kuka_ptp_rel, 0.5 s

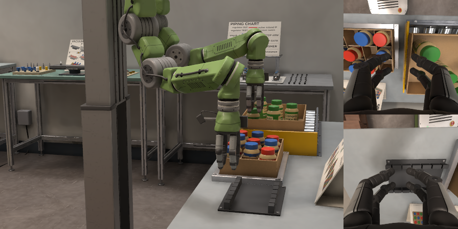R joints 41 -14 40 75 136 125 11, 363 -441 62, 0 0 -100, 9 100 0, 24, tips 19 -20 146, 18 20 146, -18 20 146, -18 -20 147. L joints -12 -23 54 77 129 137 44, 429 122 120, 1 -1 -100, 10 99 -1, 45, tips 18 30 147, 18 -31 146, -18 -30 146, -18 30 146. Torso joints 847. Base. Camera 454 -1881 474, -17 97 -19, 99 17 -1

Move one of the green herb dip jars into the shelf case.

R: PTP_REL {A1 -0.01, A2 0.06, A3 -0.05, A4 -0.04, A5 0.02, A6 -0.03, A7 0.03}
R: GRIP(24.2)
L: PTP_REL {A1 10.75, A2 -6.34, A3 7.13, A4 -0.64, A5 -0.28, A6 0.41, A7 -11.05}
L: GRIP(43.8)
